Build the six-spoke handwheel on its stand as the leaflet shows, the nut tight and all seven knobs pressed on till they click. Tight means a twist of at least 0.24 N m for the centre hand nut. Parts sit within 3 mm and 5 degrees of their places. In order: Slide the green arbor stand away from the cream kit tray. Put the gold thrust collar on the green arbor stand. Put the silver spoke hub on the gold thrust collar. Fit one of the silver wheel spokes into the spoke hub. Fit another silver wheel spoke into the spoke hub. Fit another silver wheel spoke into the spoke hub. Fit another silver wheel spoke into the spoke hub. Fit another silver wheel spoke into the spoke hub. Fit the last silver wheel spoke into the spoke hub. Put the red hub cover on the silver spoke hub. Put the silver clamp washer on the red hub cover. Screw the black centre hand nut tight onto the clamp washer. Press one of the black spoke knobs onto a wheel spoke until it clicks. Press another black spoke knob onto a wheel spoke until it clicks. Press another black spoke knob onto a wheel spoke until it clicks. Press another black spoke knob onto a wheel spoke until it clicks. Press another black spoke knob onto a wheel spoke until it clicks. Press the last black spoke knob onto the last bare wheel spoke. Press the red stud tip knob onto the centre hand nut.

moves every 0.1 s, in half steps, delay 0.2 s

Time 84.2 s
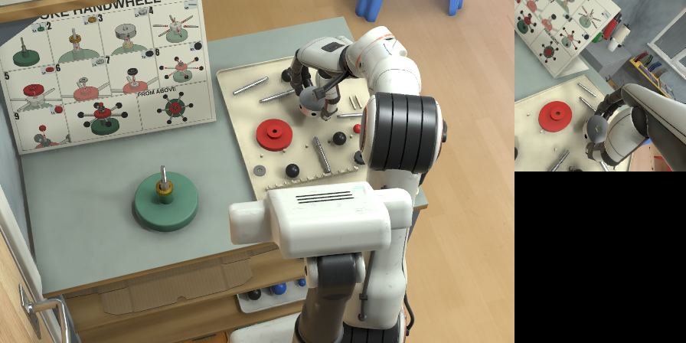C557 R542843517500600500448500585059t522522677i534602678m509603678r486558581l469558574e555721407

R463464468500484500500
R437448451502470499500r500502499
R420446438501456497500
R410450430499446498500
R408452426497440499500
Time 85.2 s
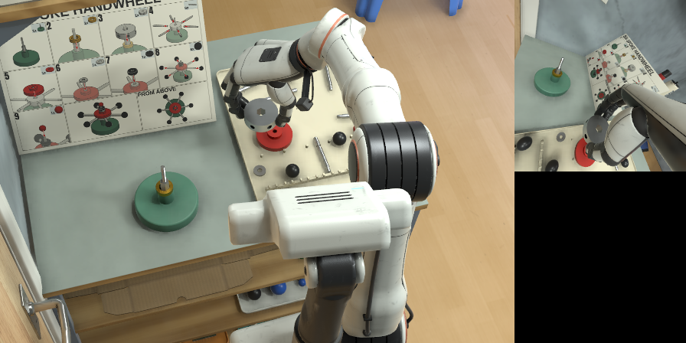C557 R510824492503600504405502533059t522522677i534602678m509603678r486561579l469559572e550715391

R406462430495434503500
R407466432493438504500
R407468432493442504500
R411476436492448502500
R428490445492460502500
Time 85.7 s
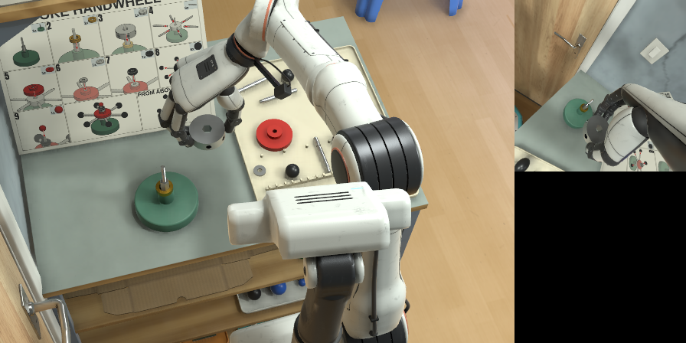C557 R484813473502600504404503471059t522522677i534602678m509603678r486561579l469559572e544716392

R450506462494476501500
R473516478497490502500
R488524488
R499524494
R501518497
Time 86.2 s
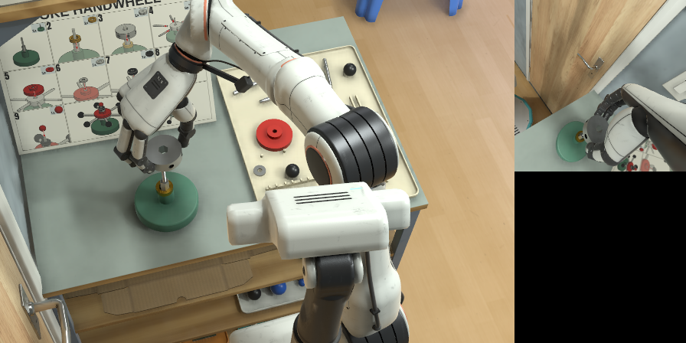C557 R467812460501600501419501442059t522522677i534602678m509603678r486561579l469559572e538718397

hold
R503500498
Rt500520497
hold
hold
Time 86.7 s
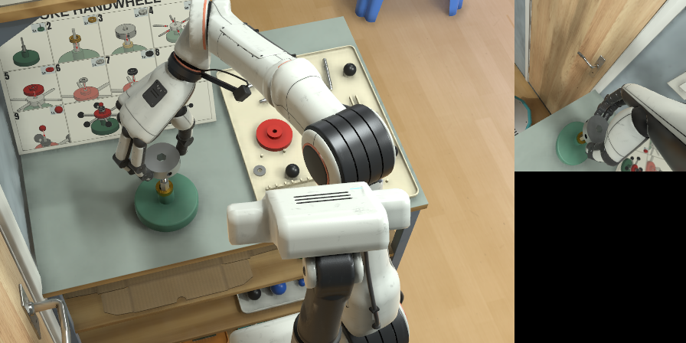C557 R466817460500600500418500442059t522522677i534602678m509603678r486561579l469559572e537718398

hold
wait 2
R503510498
R505524497
R502540496
R501546497
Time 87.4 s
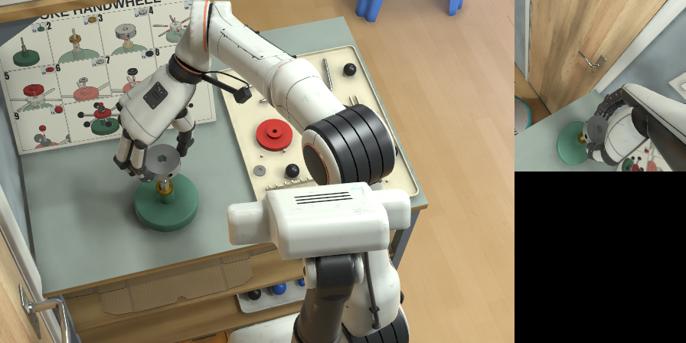C557 R466819460500600500418500442059t521522677i534602678m509603678r486561579l469559572e537718398

R501540497
R502530499
R503514498
R503502498
hold
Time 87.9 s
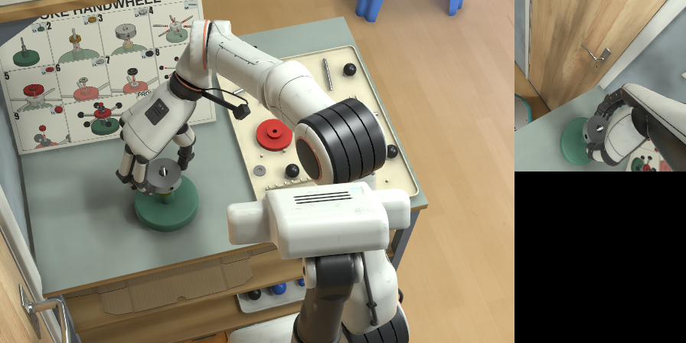C557 R466830459500600500418500442059t521522677i534602678m509603678r486561579l469559572e535720401

hold
R502502499t501528495i498487497m500486496
R503508501t501532494i498486497m500484495
R503510501
R502510499i498486497
hold
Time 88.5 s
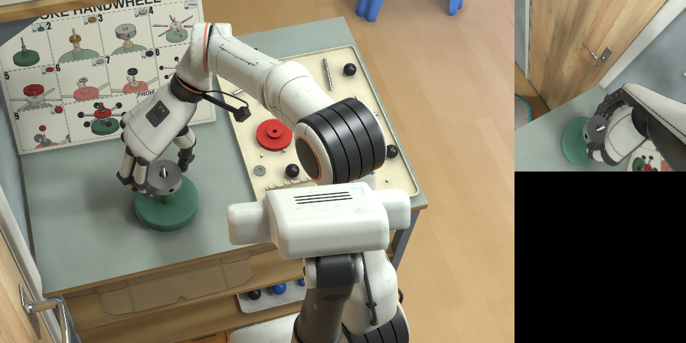C557 R466831459500600500418500442058t521522677i534601678m509603678r486561579l469559572e535720402

hold
R503506498500490500500
R502506496500478500500
R503506498500474500500
R503504498499476498500
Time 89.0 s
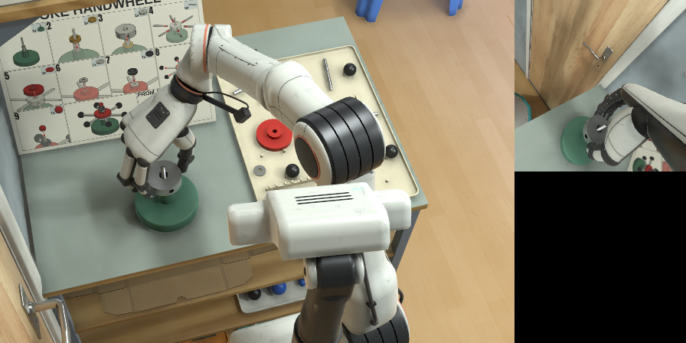C557 R466831459500600500420500440058t521523677i534601678m509603678r486561579l469559572e534721403

R503504498499486498500
hold
hold
hold
hold
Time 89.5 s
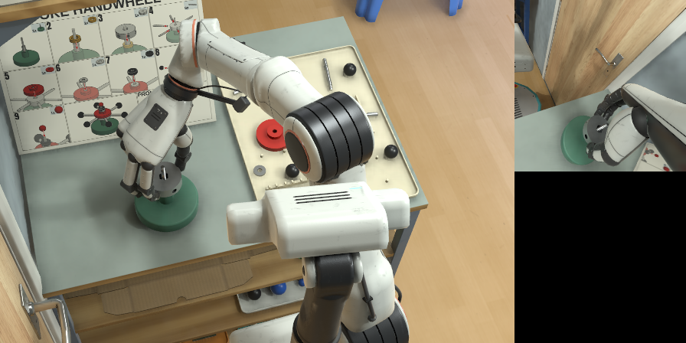C557 R466832459500600500431500428058t521523677i534601678m509603678r486561579l469559572e532723406

R503502498500508500500
R503506498500514500500
R503506498500518500500
R502506499500518500500t503532494
R503510501500518500500
R501514502501520502500t507532494
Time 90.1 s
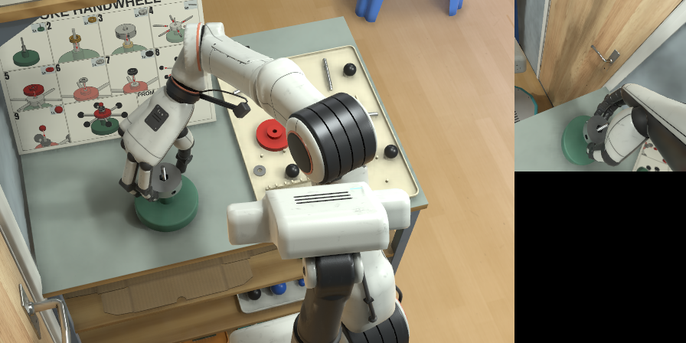C557 R466833459500600500424500434058t519523677i534601678m509603678r486561579l469559572e533722405

R501518502501520502500
R501520502502518499500t508532494m499484495
R501520502502514499500
hold
R500518504500506500500
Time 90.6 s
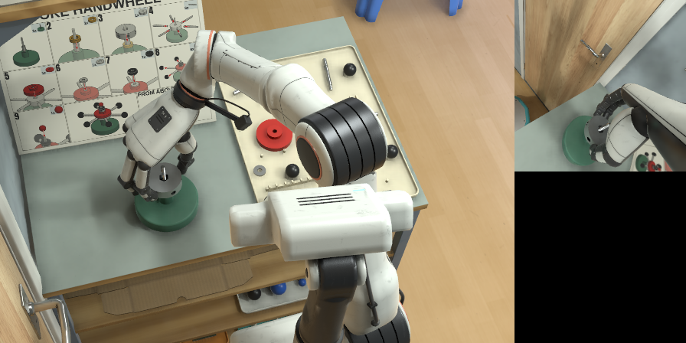C557 R467834459500600500416500446058t513523676i536600677m510604678r486561579l469559572e535720402

hold
R500518504500502500500
R502518503500492500500
R502520503500484500500
R502520503499490498500
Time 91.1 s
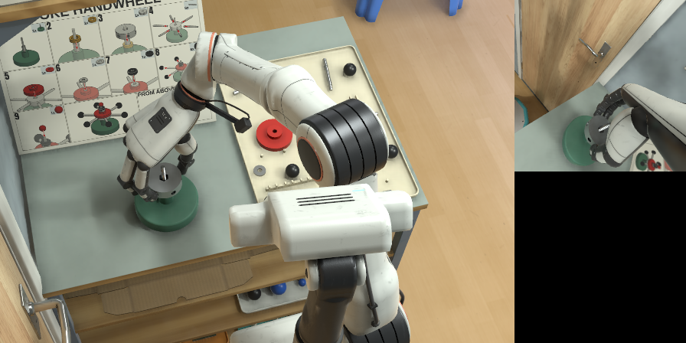C557 R467834459499600500416500446058t513523676i536600678m510604677r486561579l469559572e535720402

R501518502499498498500
R503518501
hold
R503516501502500499500
R503512501502490499500
R503506501499480498500
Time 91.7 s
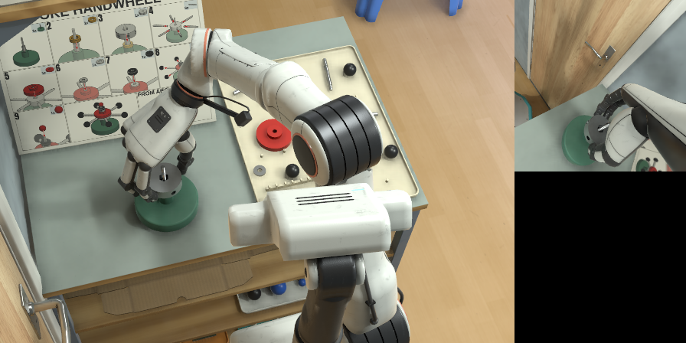C557 R466834459499600500420499440058t517523676i535601678m509604677r486561579l469559572e534721404

R503504501499478498500
R503502501500478500500
R503500501500484500500
R504504500t502532494
R503508498
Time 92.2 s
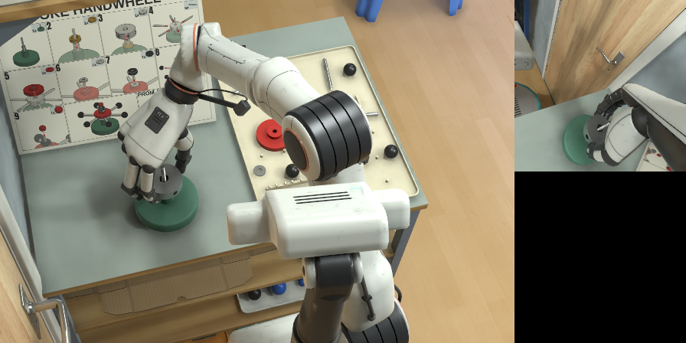C557 R466835460500600500432500427058t520523676i535602678m509604677r486561579l469559572e531723407

R503508498
R503506498
Rt501532494
hold
hold
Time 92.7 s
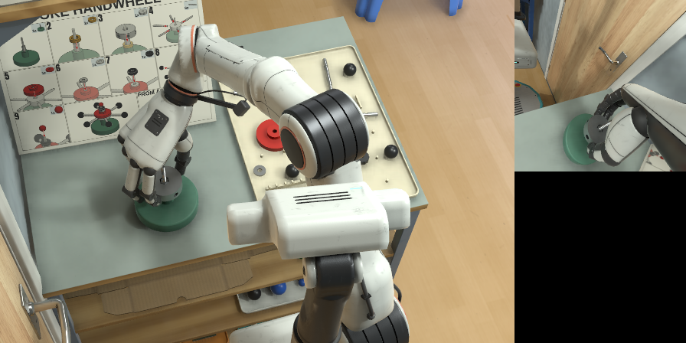C557 R467837459500600500433500426058t519523676i535602678m509604677r486561579l469559572e530724408

Rt501516498i499493499m500492498
Rt501500500i500500501m500499500
R503500501t501499500i500501500m500501500
Rt500499500i500501500m500501500
Rt500499500i500502499m500502500
Rt500498500i500502500m500502500
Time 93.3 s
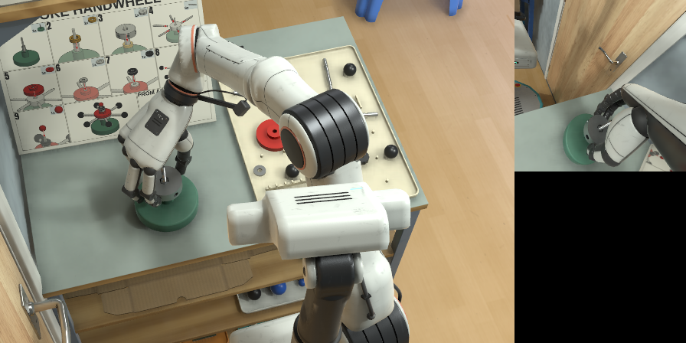C557 R467837460500600499433500426062t519521676i535604678m508606678r486561579l469559572e530724409

Rt501493500i499512500m500509500r500497504l501498503
Rt502491500i499518500m500512500r500496505l501497505
Rt502495500i499512500r500497509l501497508
Ri499503500r500499507
Rr500500506l500500504
Rl500500503
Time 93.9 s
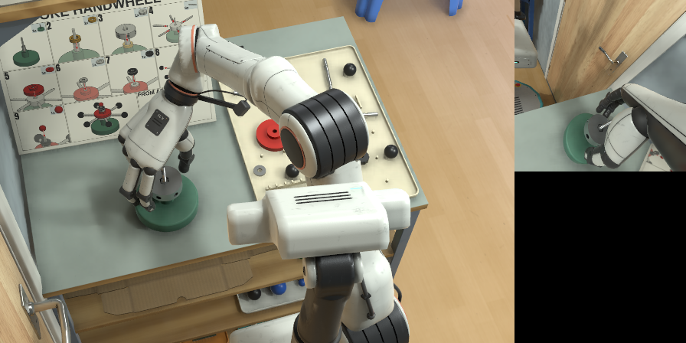C557 R467837460500600500433500426085t521513677i534621678m508618678r486557586l469556578e530724409

Rr500500503
Rt500501500l501500502
R502496499r500500502
hold
R501488497
R501470497
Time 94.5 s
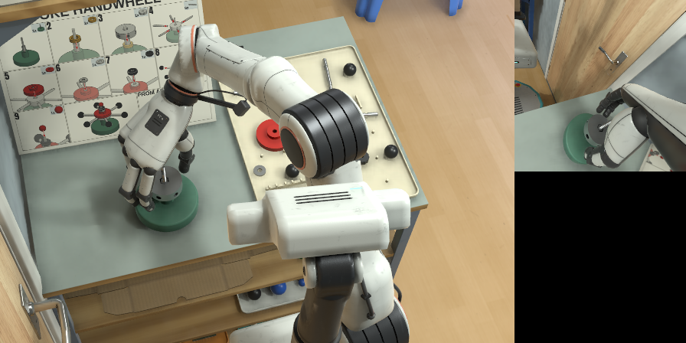C557 R467837460500600500433500426084t521514677i534620678m508619678r486557593l470556584e530724409

R502458499
R503462501
R502476499
R502490499
hold
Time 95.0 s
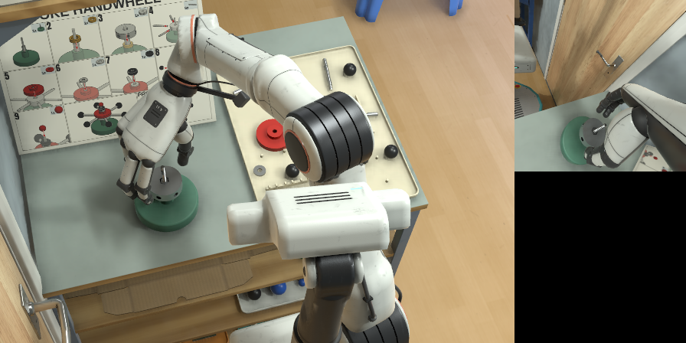C557 R467830460500600500433500426084t521514677i534620678m508619678r486557594l470556584e532723406

hold
hold
Rt500497501i499504501m500493498
Rt500488501i495514501m499470485
Rt500479500i492521500m499452460
Rt501479499i492518498m500456442
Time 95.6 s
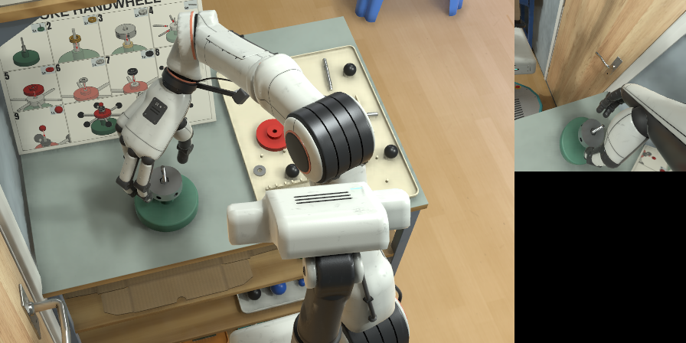C557 R466829460500600500433500426085t521513677i533621679m508617677r486557594l470556584e532723406

Rt500483498i493513497m502477454
Rt500492498m501493477
Rm501497490
Rm500500493
hold
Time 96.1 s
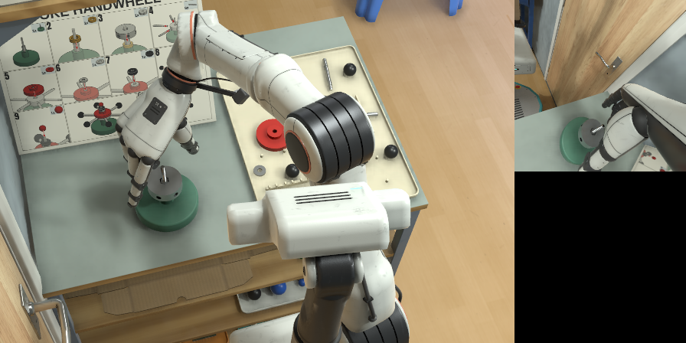C557 R466829460500600500433500426099t521485675i522647677m508562613r486557594l470556584e532723406

hold
hold
hold
hold
hold
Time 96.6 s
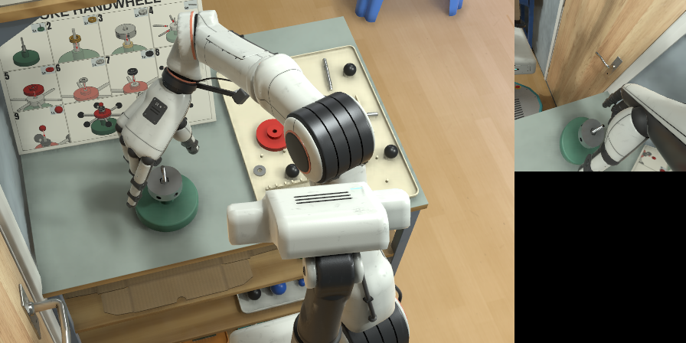C557 R466829460500600500433500426099t521485675i522648676m508562606r486557594l470556584e532723406

R505492497t500503501i500497501
R519464501506510499500t500511502i500488502
R539438507512524497500t500516501i499483501
R568438521513540495500t501513500i500487500
R588460539512554493500t500510500i500490500
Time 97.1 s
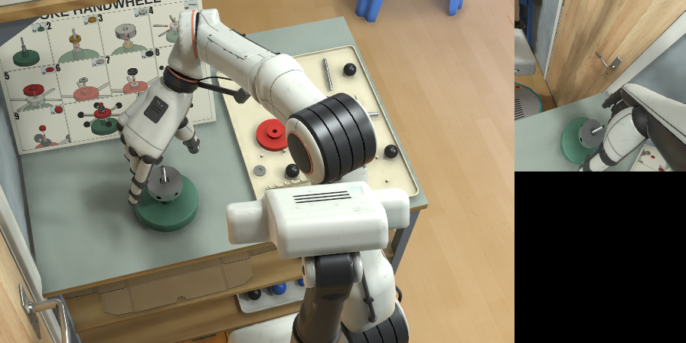C557 R468826460501600501431502428092t521489676i522643678m508562606r486557594l470556584e533721403

R588486555508562490500t500511500i500488500
R580504565506566490500t500514500i500487500
R570520572504566491500t500511500i500488499
R566526577502564492500t500509499i500488489
R558534579500564493500t500509494i501488482
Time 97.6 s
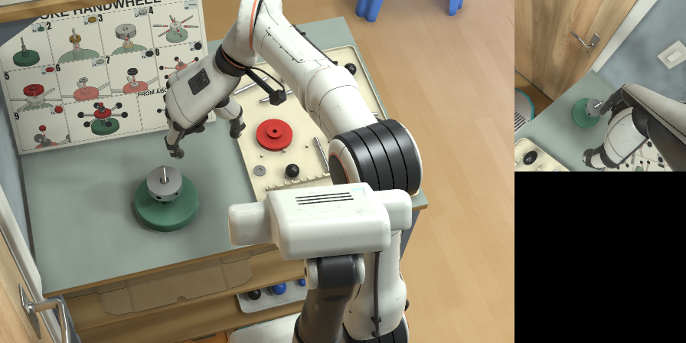C557 R489818472511599507405512472058t521511677i521619678m508562606r486557594l470556584e545716390

R551538586501566495500t500510486i502489482
R543542589503564498500t501508484i502490490
R540546592504564500500t500502492i502490497
R534550598506562503500t501505491i501490499
R529552604508560505500t502510494i501495500
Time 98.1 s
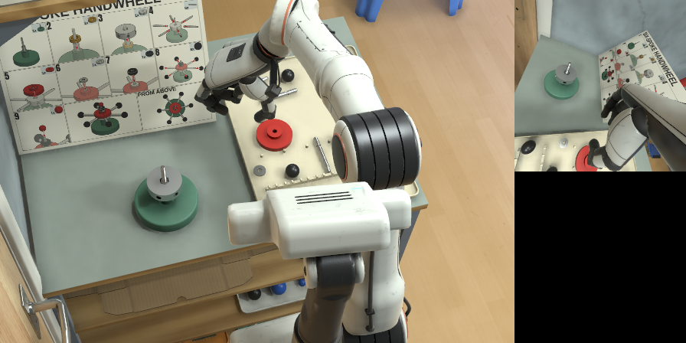C557 R504827495517598496407517533031t522528663i523599657m508562606r486557594l470556584e546718398

R519554603509554507500t502511495i501495500
R508552600510548508500t501509499i500497500
R498546587511538507500t500504500
R493538571510526506500
R490532546509512504500t500502500
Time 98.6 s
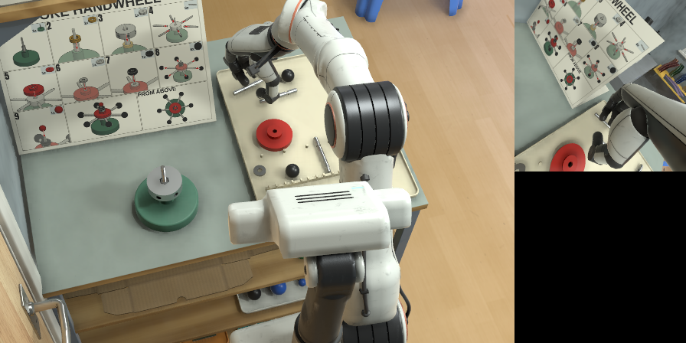C557 R510841522508599490438513578014t524540655i525589657m508562606r486557594l470556584e544726416

R488528528t500503500
R493526511504500500500t500499500
R498524504t501502499i501496499m500500499r500500499l500500499
R499514498t500502500i500499500m501500500r499500500l500500501
R499504498t500503499i500498499l500499500
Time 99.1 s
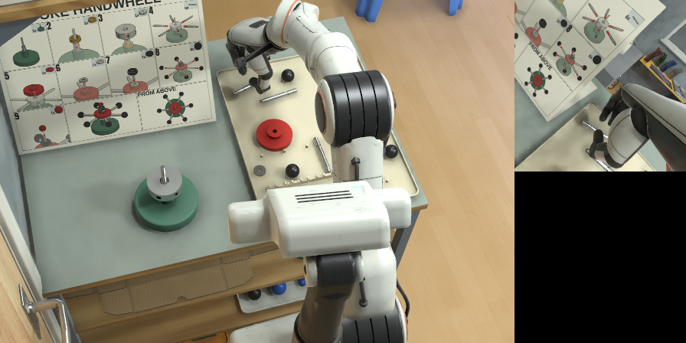C557 R508850535504600493448508585010t524544655i525589657m509562606r486557594l470556584e542732425

Rt500501500i500501500m500500501l500500501
hold
Ri500501500
hold
Rr501500500
R499498498
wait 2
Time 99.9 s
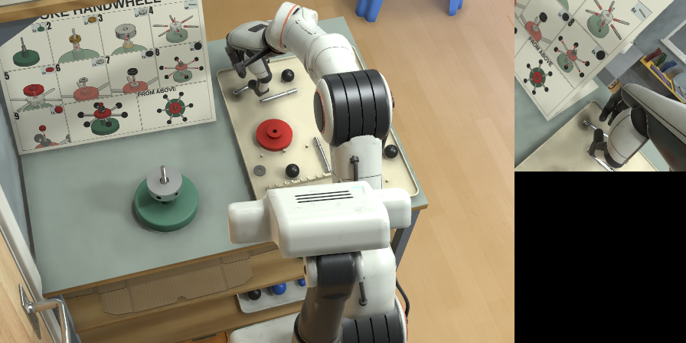C557 R508852535504600494448507585008t524546655i525588656m509562606r486557594l469556585e542733426

hold
R499514498
R499528498
R499528498
R501516497
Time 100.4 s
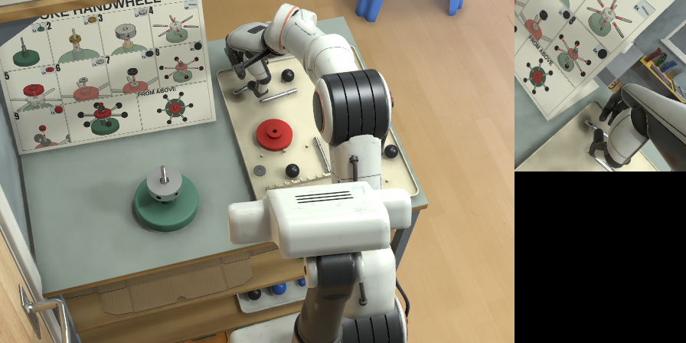C557 R508855535504600494448507585008t524546655i525588656m509562606r486557594l469556585e542733427

R502506496
hold
R502498499
hold
Rt500503500i500498500
Rt500505500i500496500
Ri500496500
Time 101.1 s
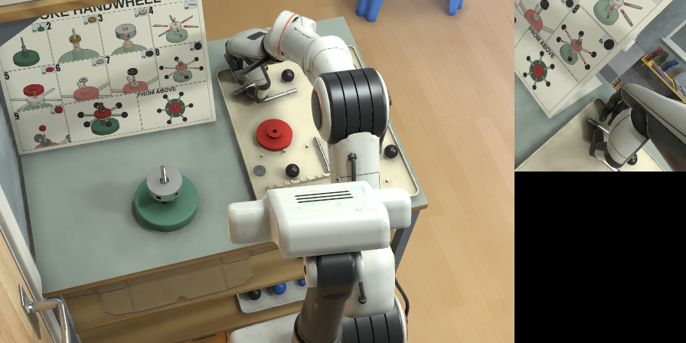C557 R508858535504600494448507585008t524546655i525588656m509562606r486557594l469556585e542735428

Rt500503500i500496500
Rt500502500i500495500
Rt500503500
Rt500503500i501495500
Rt500504500i501495500
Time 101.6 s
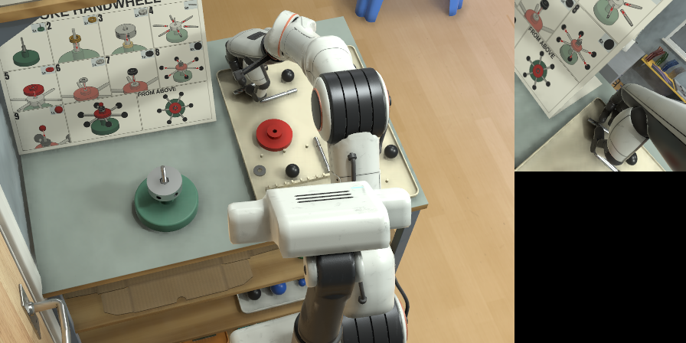C557 R508858535504600494448507585000t524551655i526582657m509561606r486557594l469556585e542735428

Rt500504500i501495500
Rt500501499i500499499m500500499l501500499
Rt500502497i500497497m500500496r500500496l501500496
Rm500499495
Rt501504498i501496498m500500495r499500496l501500496
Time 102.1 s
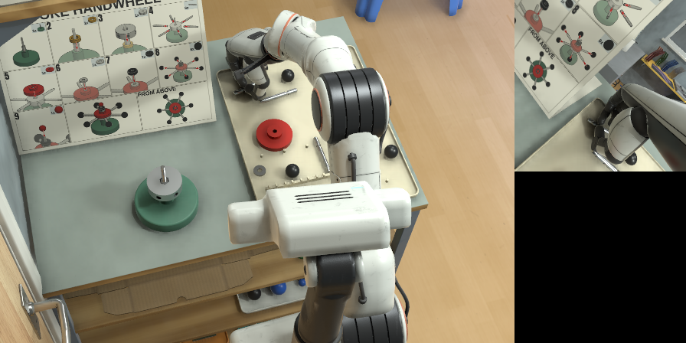C557 R508858535504600494448507585000t524554655i526578658m509561605r486557594l470556585e542734428

Rm500500495r499500496l501501496
Rm500500495r500500496
Rm500500496r500501496l500501497
Rm500500496r500501496l500501497
R501496497
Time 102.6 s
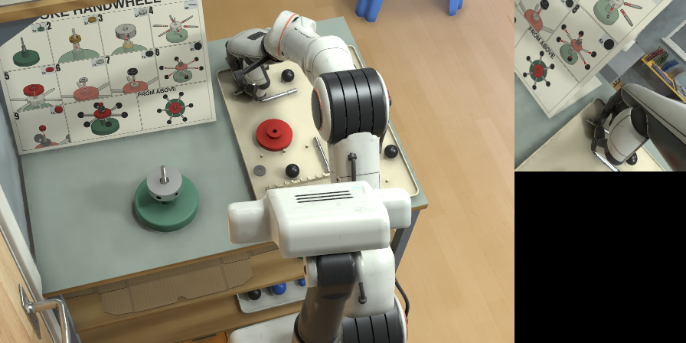C557 R508858535504600494448507585000t525553654i527578656m509561597r486557587l470557578e542735428

R502488499m500501497r500501497l500501498
R502478499
R502464499m500502499r499502498
R502456499
R502468499
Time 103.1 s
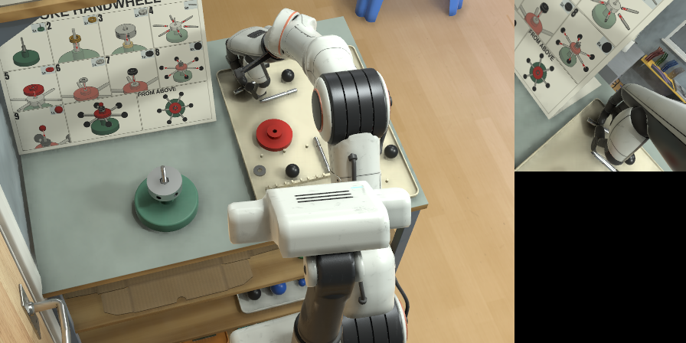C557 R508856535504600494448507585000t525553654i527578656m509562592r486558582l469558574e542734427

hold
hold
hold
R502460480502492496500
R502420460505482492500
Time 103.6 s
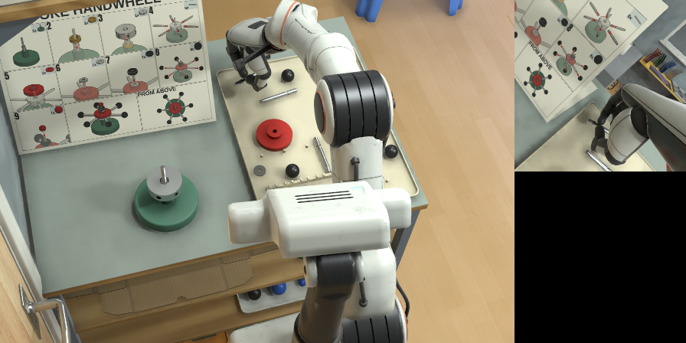C557 R508850535504600494448507585000t525553654i527578656m509564592r485560581l469558574e542732425

R495404433505468488500
R487418408503458485500
R476424396503448482500
R464428391502442480500
R454438390500438479500
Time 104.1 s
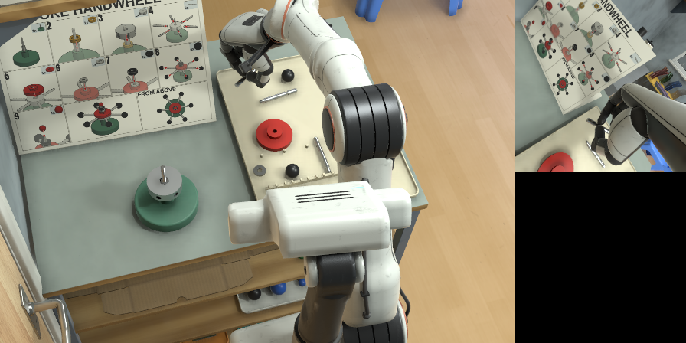C557 R507833522513599500431509572000t525553654i527578656m509564592r485560581l469558574e544722409

R448448391500434479500
R444456396498432480500
R442462402499434482500
R436474410497434483500
R431482418495432484500
